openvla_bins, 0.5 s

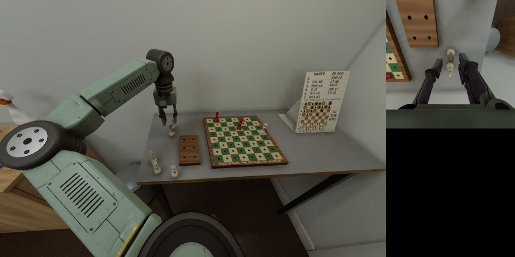R -108 -42 593, 0 73 68, -100 2 -2, 36. Base. Camera 488, 0 -73 -68

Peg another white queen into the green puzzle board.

128 130 130 128 128 128 77 128 128 128
